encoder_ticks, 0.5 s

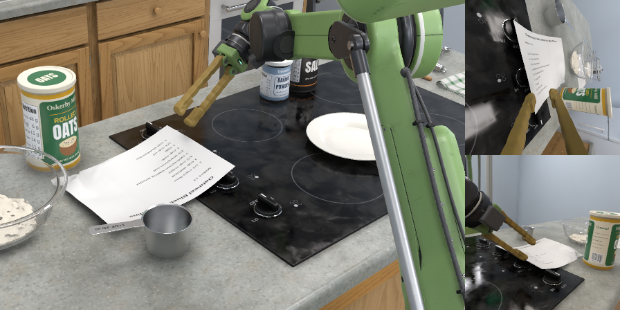R joints 27 47 110 49 110 -18, 855 -205 84, 0 79 -62, 1 62 79, 28. Torso joints 228. Camera -144 594 732, 63 -59 -50, -66 -75 5
2351,2587,3296,2604,3303,1848,28,228

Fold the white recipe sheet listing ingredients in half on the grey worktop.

2368,2632,3315,2669,3335,1862,28,228
